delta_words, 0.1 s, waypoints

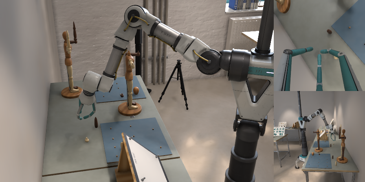R -300 937 1471, -28 91 31, 44 41 -80, 24, tips 0 -34 199, 10 6 200, -9 6 200. Base. Camera 1050, 0 47 88, 100 0 0

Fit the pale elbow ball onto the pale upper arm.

R right 6 down 25 away 1 tipnear 16 cw 54 tipleft 10 close 1t500500500i499499500m500500500 B500500500
